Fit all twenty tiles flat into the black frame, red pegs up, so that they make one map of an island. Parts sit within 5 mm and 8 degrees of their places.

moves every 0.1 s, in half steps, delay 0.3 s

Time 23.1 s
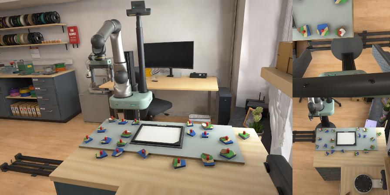C518 R430565528500600500403500523110e443483615

hold
R500494500
R500480500e500482500
R500464500e500464500
R500454500e500456500
R500450500e500458502
R500454500e500458502
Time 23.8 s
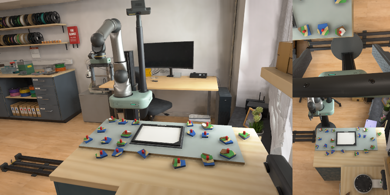C518 R430560528500600500403500523110e443479615

R500462500e500458500
R500474500e500460496
Re500478496
hold
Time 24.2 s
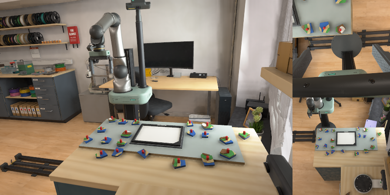C518 R430550528500600500403500523110e443470615

R500500500
hold
hold
B500501500
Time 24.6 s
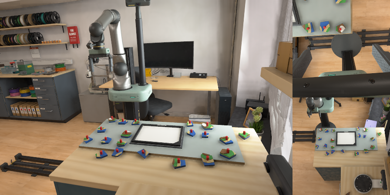C518 R430549528500600500403500523110e443467615

B500506500
B500515500
B501525500
B501535500
B501544500
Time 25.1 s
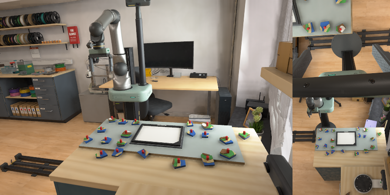C518 R431549528500600500403500523110e445467614

B501551500
B501557500
B502562500
B502565500
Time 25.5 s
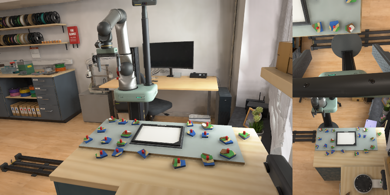C518 R447549523500600500403500523110e463467609

B501567499
B501567499
B502565500
B502563500
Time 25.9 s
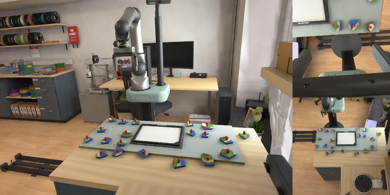C518 R474549516500600500403500523110e491467602

B501559500
B501553500
B501545500
B501537500
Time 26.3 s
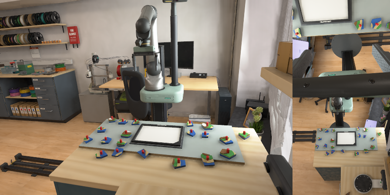C518 R502549509500600500403500523110e518467595

B501529500
B500519500
B500509500
hold
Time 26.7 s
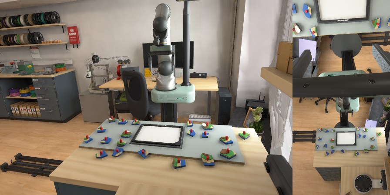C518 R520549504500600500403500523110e534467590

hold
hold
hold
hold
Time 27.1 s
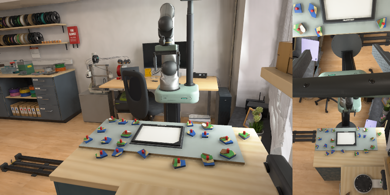C518 R523549503500600500403500523110e536467590

R506516494500492500483
R517534487500484500466
R528558478500472500500
R536576471500462500482
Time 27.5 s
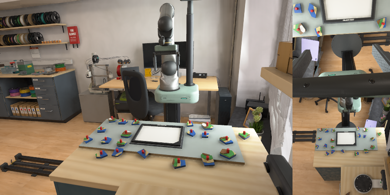C518 R524550503500600500402500521093e536467589

R545594465500454500500
R549604462500450500483
R551606460498448500500
R553608460498446500483
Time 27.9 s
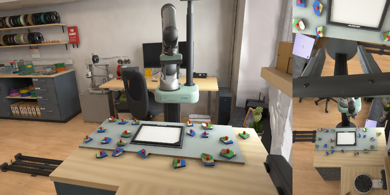C518 R532566497500600501400500494058e538469578

R551608460500446500500
R551608460500446500500
R547608461498452500500
R540606469498458500500
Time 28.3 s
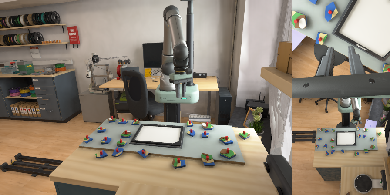C518 R543590488500600501411500455024e540476559

R530598476498468500500
R519584483498480500500
R511562491498490498500
R502540496
